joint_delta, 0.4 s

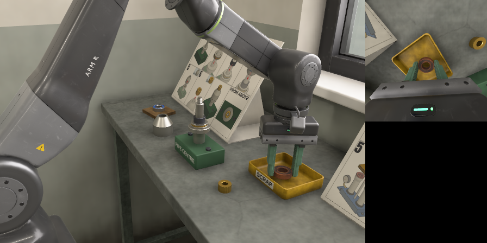R joints 5 44 78 0 58 -56, 595 -118 29, 0 0 -100, -78 63 0, 41. Torso joints 380. Base. Camera 28 -523 425, 54 74 -39, 81 -59 0

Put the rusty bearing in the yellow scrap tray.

R501509504500487500490 B500500500
